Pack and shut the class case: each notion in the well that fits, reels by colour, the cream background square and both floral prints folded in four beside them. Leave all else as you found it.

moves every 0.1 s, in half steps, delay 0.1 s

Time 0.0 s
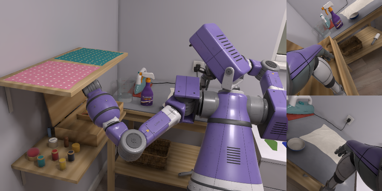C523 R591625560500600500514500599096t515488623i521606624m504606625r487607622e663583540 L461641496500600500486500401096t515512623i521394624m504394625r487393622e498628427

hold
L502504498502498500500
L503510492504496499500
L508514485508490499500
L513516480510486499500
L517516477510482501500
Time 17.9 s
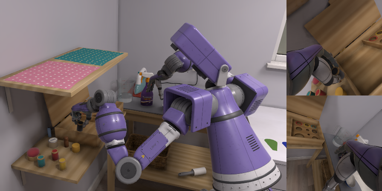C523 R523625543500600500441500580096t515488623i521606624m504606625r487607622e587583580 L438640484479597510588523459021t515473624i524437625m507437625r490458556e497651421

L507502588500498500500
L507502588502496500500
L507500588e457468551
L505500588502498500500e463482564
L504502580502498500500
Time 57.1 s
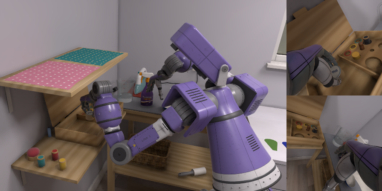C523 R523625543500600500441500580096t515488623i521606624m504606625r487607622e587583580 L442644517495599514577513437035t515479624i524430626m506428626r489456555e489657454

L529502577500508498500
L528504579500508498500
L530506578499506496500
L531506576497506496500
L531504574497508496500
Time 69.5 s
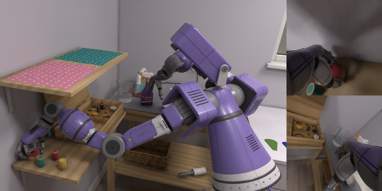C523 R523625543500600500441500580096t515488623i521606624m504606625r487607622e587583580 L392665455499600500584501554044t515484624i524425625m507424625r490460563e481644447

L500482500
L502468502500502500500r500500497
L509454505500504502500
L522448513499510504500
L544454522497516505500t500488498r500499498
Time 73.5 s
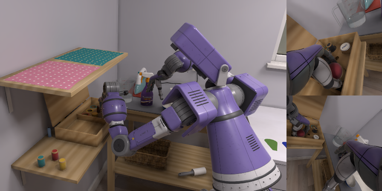C523 R523625543500600500441500580096t515488623i521606624m504606625r487607622e587583580 L458659542500600501548501412044t516484624i524425625m507425625r490457556e489657466

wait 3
L498500500
L496502503
L495502505
L497504505
L500506502
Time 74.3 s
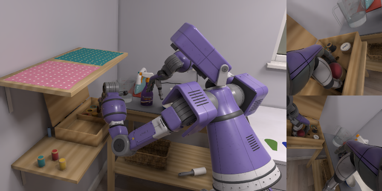C523 R523625543500600500441500580096t515488623i521606624m504606625r487607622e587583580 L457659543500600501548501412044t516484624i524425625m507425625r490457556e490657467

L502506500
L500506500t499488499
L500506500
L500500500
hold
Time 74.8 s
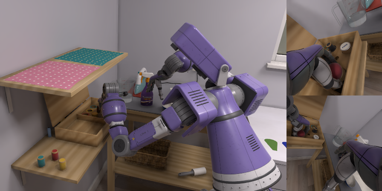C523 R523625543500600500441500580096t515488623i521606624m504606625r487607622e587583580 L458660543500600501548501412044t515485624i524426625m507425624r490457556e490657466

hold
hold
hold
Lt501486498m500505499
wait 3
L500498498
L499500496
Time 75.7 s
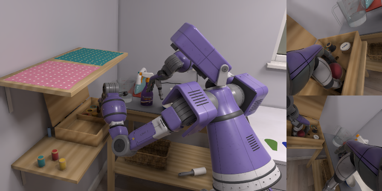C523 R523625543500600500441500580096t515488623i521606624m504606625r487607622e587583580 L457660543500600501548501412044t514485624i524426625m507425625r490457556e490657466

hold
hold
L500504500
L500506500t502487498
L500506500
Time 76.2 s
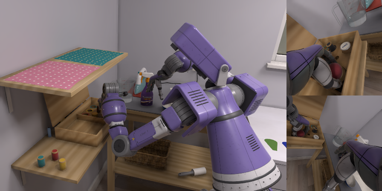C523 R523625543500600500441500580096t515488623i521606624m504606625r487607622e587583580 L457660542500600501548501412044t514485624i524426625m507425625r490457556e490657466

L498508500
L498508500498500498500
L500500500500500500500
hold
L498498500500500500500
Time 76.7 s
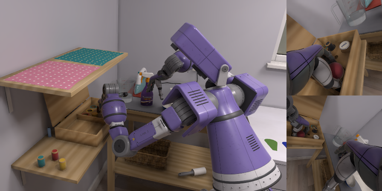C523 R523625543500600500441500580096t515488623i521606624m504606625r487607622e587583580 L458661542500600501548501412044t516484624i524426625m507425624r490457556e490658466

hold
hold
hold
hold
L500500498
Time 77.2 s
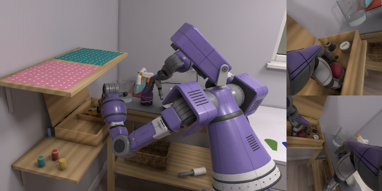C523 R523625543500600500441500580096t515488623i521606624m504606625r487607622e587583580 L457661542500600501548501412044t516485624i524426625m507425625r490457556e490658466

L500502498
Lt499487498
L500504500
L500506500
L500506500
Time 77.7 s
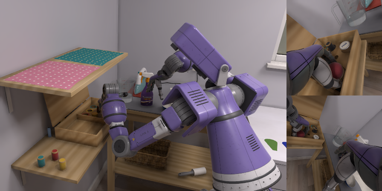C523 R523625543500600500441500580096t515488623i521606624m504606625r487607622e587583580 L458661542500600501548501412044t516484624i524426625m507425625r490457556e490658466

L500506500
hold
hold
Lt499488498m500504499
Lt499494500i500503500m500502500
Lt500501500i500499500m500500501
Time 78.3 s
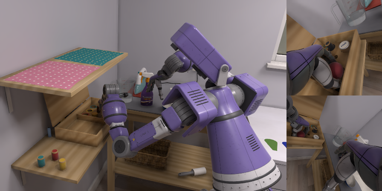C523 R523625543500600500441500580096t515488623i521606624m504606625r487607622e587583580 L458662542500600501548501412044t516484624i524425625m507425624r490457556e490658465

Lm500499500
Lt500502500i500498500m500499500
Lt500502500i500498500m500498499
Lt500503500i500497500m500497500
Li500497500m500497500r500500501
